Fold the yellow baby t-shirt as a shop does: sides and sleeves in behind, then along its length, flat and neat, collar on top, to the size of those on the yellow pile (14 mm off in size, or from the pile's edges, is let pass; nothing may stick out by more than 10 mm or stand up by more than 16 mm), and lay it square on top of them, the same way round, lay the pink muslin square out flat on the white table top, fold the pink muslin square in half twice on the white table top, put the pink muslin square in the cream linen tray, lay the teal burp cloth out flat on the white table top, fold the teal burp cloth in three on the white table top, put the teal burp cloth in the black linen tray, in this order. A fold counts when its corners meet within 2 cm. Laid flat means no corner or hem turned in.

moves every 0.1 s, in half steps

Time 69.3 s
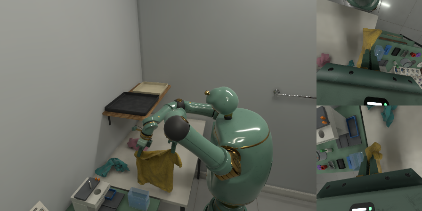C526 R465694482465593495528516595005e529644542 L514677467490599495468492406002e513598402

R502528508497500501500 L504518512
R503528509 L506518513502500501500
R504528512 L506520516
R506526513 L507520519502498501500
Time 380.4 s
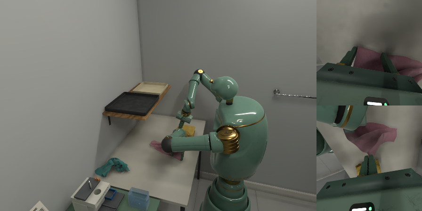C526 R535706572472596508411471534002e577618624 L528754544495600502417495555070e510673477

R515502514498502496500e514518523
R516500513499502497500
R516500513499502494500
R515500514499502494500e519514519
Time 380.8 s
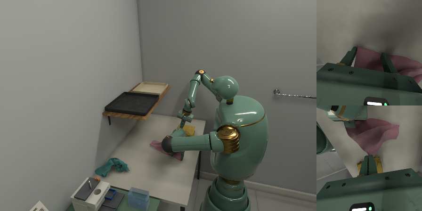C526 R539706575475597507410474536002e580620628 L528754544495600502417495555070e510672477

R516500515499502494500
R515500514498502496500e517518521
R514500511499502497500
R514502511499502497500e514514516
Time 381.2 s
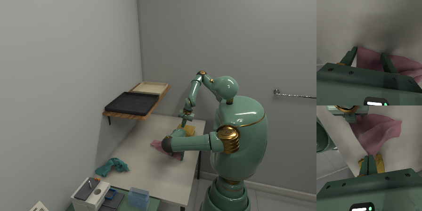C526 R542707578477597506410477537002e584623632 L528754544495600502417494555070e510673477

R512502510499502497500
R509500508498502496500
R506498506
R503498502
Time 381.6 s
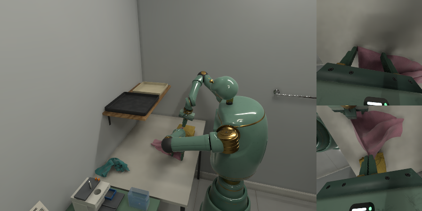C526 R543707580479598505410479538002e587625635 L528754544495600502417495555070e510673477

hold
hold
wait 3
R502500504
R504500505e506514509
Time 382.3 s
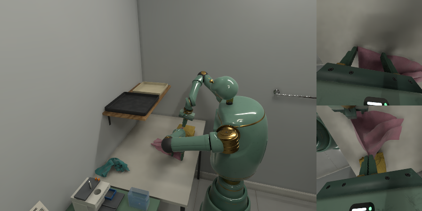C526 R543707580479598506410479538002e587625635 L528754544495600502417495555070e510673477

R505500508499502497500
R505500510e510518514
R507500512498502499500
R510500511
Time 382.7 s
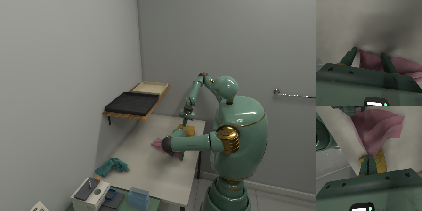C526 R544707582480598505410480539002e589629638 L528754544495600502417495555070e510672477

R510500511499504497500
R507500512
R507500512
R507500512498502499500
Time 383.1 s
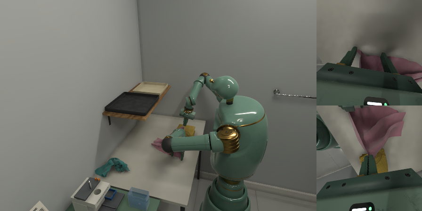C526 R546707585481598505411481541002e592630639 L528754544495600502417495555070e510673477

R507500512
R506500509499502497500
R506500506501502498500
R504500505e507512507
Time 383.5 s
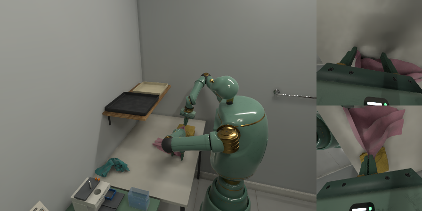C526 R547708586483598505411482542002e595631640 L528754544495600502417495555070e510673477

R502498504500502500500
hold
hold
hold
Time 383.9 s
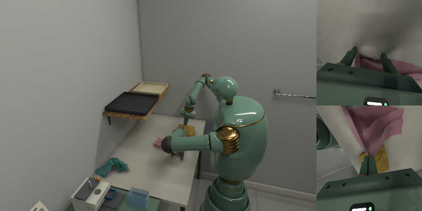C526 R547708587483598505412482543002e595632641 L528754544495600503417495555070e510673477

hold
hold
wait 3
R500502500
R500504500
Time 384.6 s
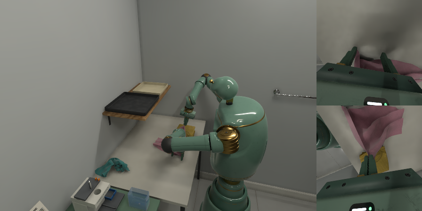C526 R547708587483598505411482543002e595632641 L528754544495600503417495555070e510673477

R500504500
R500506500
R500508500
R500508500
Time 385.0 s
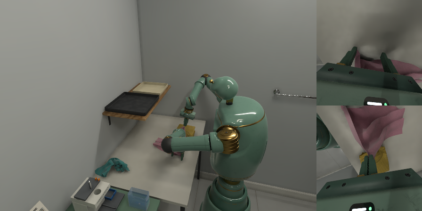C526 R547710587483598505412482543002e595633641 L528754544495600502417495555070e510673477

R500508500
R501506498
R501506498499500502500
R500504500
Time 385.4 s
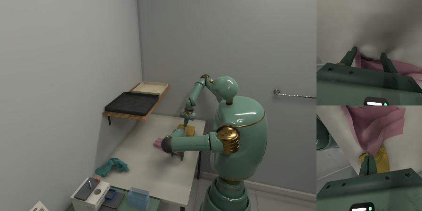C526 R547711587482598505412482543002e594634641 L528754544495600502417495555070e510673477

R500502500
hold
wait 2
L501498498
L500494496
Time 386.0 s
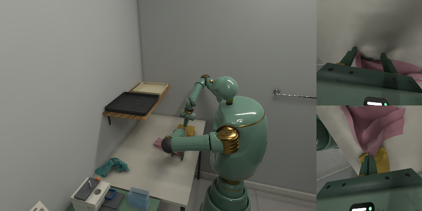C526 R547711587482598505412482543002e594635642 L528754544495600502417495555070e510673477

L500492496
L500490496
L500488496
L500486496500500500494
